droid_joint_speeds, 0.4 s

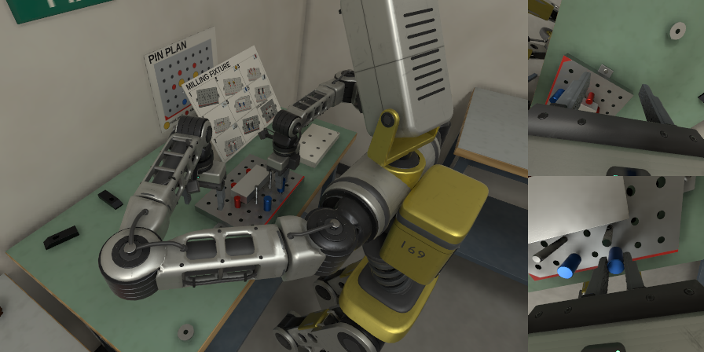R joints 88 23 -91 116 -93 89 -97, 338 -34 74, 0 0 -100, 17 -99 0, 23. L joints 100 58 -88 118 100 -97 1, 378 226 158, 0 0 -100, 86 50 0, 76. Torso joints 405. Base. Camera -83 535 740, 48 -56 -67, -74 -67 2

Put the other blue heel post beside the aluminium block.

[-0.05, 0.00, -0.04, -0.01, -0.07, -0.04, -0.01, 0.88, 0.00, 0.00, 0.00, 0.00, 0.00, 0.00, 0.00, 0.31, 0.000, 0.000, 0.000, 0.000]
